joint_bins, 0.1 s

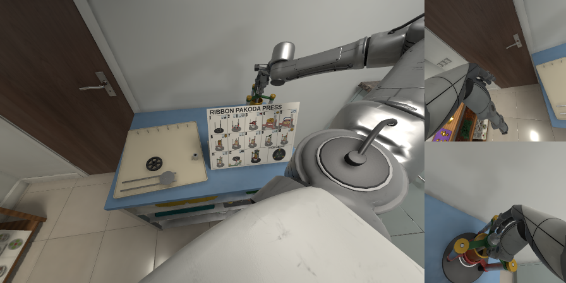R joints 89 107 -115 112 55 -44 80, 541 -649 229, 0 0 -100, 80 -60 0, 42, tips 14 22 134, 27 79 135, 7 81 135, -11 46 66. L joints 62 69 -19 124 75 -106 57, 583 313 465, 0 0 -100, -100 0 0, 104, tips 9 10 133, 25 -112 135, 7 -113 135, -11 -113 131. Torso joints 748. Base. Head -35 50. Camera 117 -45 641, 52 -36 -77, -57 -82 0

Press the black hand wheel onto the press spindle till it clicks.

128 128 128 128 128 128 128 100 128 129 128 128 128 128 128 128 128 128 128 128 128 128 128 128 128 128 128 255 128 128 128 128 128 128 128 128 128 128 128 128 128 128 128 128 128 128
